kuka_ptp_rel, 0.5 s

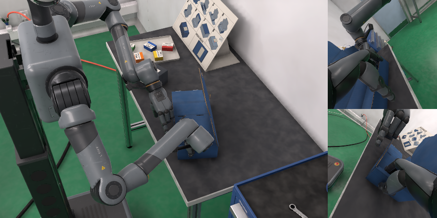R joints 2 45 -17 112 72 -72 -52, 458 -221 39, 1 0 -100, 24 97 0, 3, tips 17 40 121, 25 60 124, 6 60 124, -14 60 120. L joints 60 47 -93 122 34 -29 27, 395 -85 98, 10 -13 -99, -14 98 -14, 71, tips 17 13 122, 29 -105 124, 6 -44 75, -13 -40 67. Torso joints 763. Base. Camera 51 -1138 1271, 22 67 -70, 94 -33 -2

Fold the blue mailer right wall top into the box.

R: PTP_REL {A1 0.01, A2 -0.01, A3 -0.04, A4 0.04, A5 -0.06, A6 0.00, A7 0.07}
R: GRIP(0.0)
L: PTP_REL {A1 -19.71, A2 -13.60, A3 8.48, A4 -5.46, A5 -34.81, A6 -15.34, A7 14.42}
L: GRIP(70.6)
